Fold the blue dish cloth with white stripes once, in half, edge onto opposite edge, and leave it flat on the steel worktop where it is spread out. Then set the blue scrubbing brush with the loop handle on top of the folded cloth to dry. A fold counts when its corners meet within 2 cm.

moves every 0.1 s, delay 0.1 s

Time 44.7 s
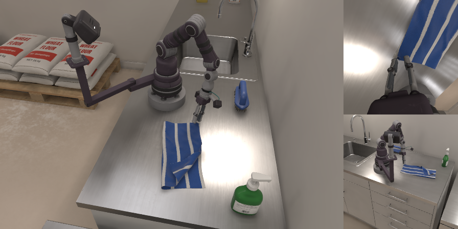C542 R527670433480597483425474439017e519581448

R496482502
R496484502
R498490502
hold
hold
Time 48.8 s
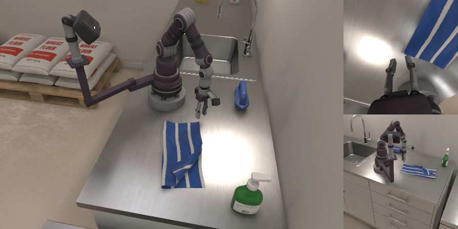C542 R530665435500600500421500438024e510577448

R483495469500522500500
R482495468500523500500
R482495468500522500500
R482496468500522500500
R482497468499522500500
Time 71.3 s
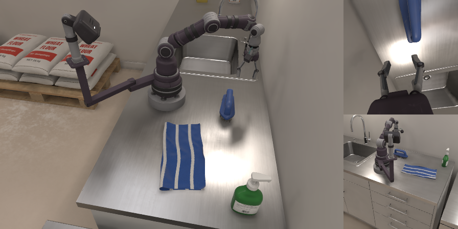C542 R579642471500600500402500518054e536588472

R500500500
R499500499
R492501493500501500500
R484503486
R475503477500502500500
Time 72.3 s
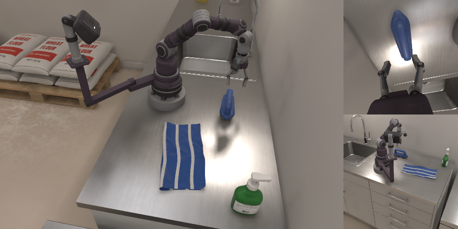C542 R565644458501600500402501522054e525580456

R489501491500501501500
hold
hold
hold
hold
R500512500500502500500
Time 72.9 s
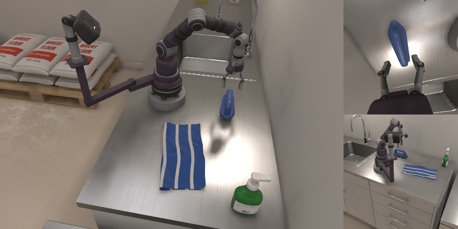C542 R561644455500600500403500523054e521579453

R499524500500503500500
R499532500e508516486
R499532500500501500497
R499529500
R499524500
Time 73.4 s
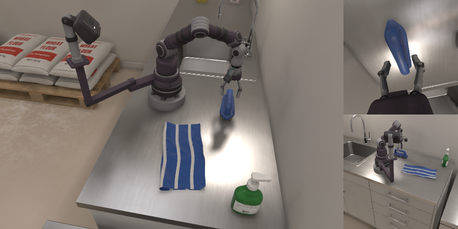C542 R561655454500600500403500525054e523583449

R500516500
hold
hold
R500500500500500500460
R500500500500500500460
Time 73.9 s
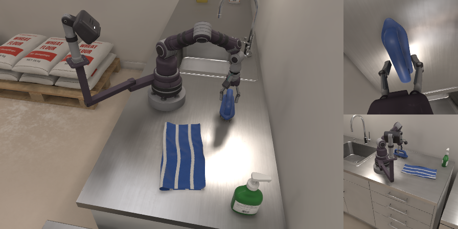C542 R561661454500600500403500525050e526587448

R500500500500500500460
R500500500500500500460
hold
hold
hold
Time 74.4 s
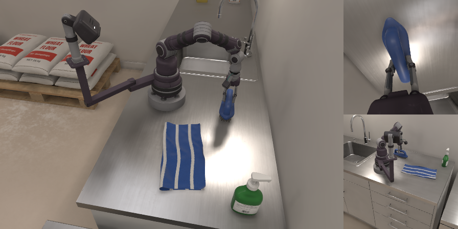C542 R561661454500600500403500525025e526587448

hold
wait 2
R500486500
R498473498
R490462489
R480461477500499500500
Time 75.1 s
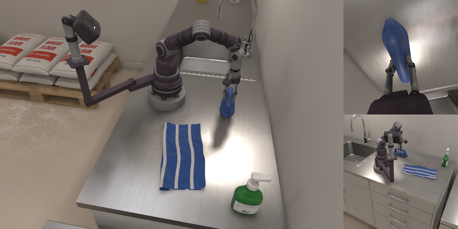C542 R561656454500600500403500525025e524585449

R470472465500497500500
R462486457500496500500
R457496452500495501500
R455500451500494501500
R454500451500494501500
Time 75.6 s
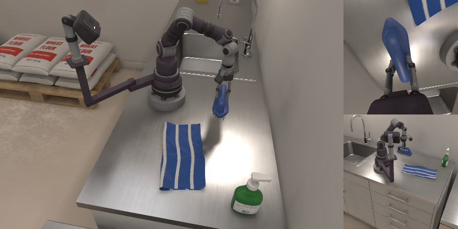C542 R548646439501600500402501521025e509576448

R454501452499494500500
R453500453499494500500
R452501453499494500500
R452501454500495501500
R454502455500495501500
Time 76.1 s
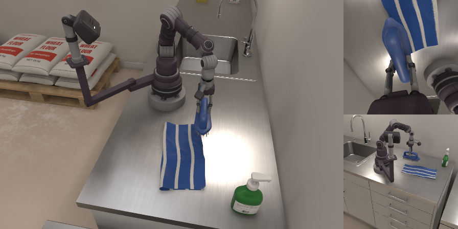C542 R528646418501600500401501511025e499575446

R460506460499496501500
R467512466499497501500
R479521475499498501500
R489527483
R496525491
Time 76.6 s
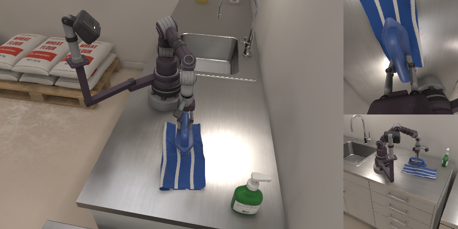C542 R512650401500600501400500506025e496581439

R499520495
R500515497
R500512499
R500508500
hold
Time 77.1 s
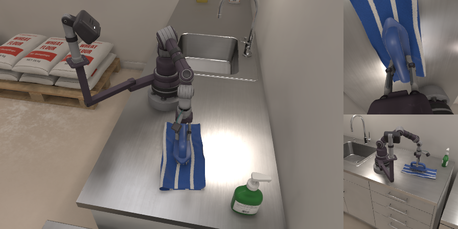C542 R511659398500600500400500505025e497586434

hold
hold
R500500499500500500531
hold
R500500500
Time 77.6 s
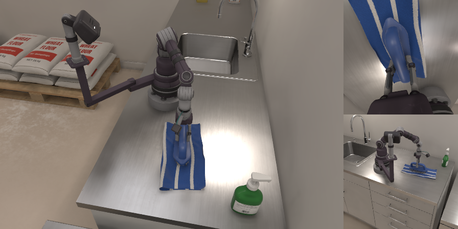C542 R511660398500600500400500505026e497587434

hold
hold
hold
hold
hold
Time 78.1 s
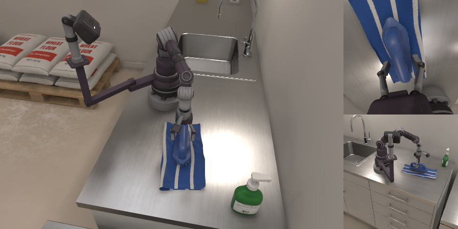C542 R511660398500600500400500505056e497587434

R500498500
R500489500
R500477501
R499464505
R498456510
R497455517
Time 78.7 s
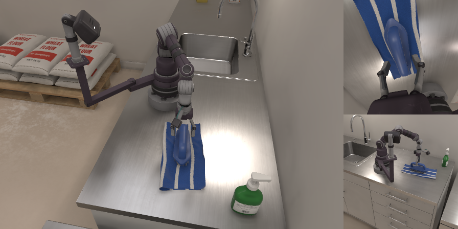C542 R511653399500600500400500505056e497583437

R496459521
R496469519
R497478515e495489516
R498488509
hold
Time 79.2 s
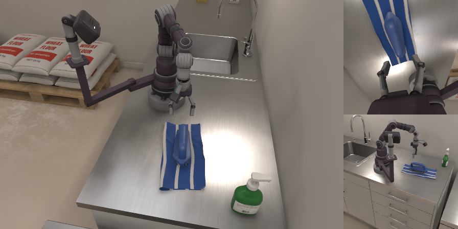C542 R509636406500600499400500506056e495574448

hold
hold
hold
hold
hold
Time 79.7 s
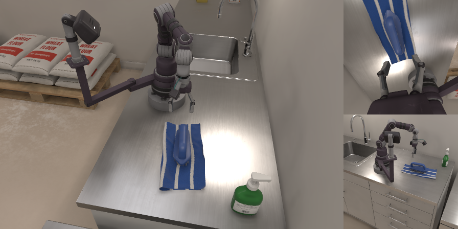C542 R509635407500600500400500506056e494573449

hold
hold
hold
hold
hold
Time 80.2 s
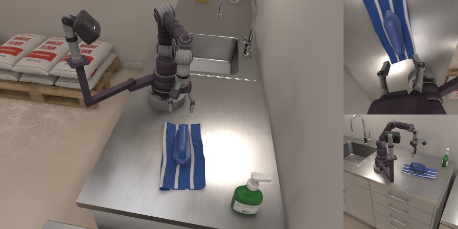C542 R509635407500600500400500505056e494573449

done
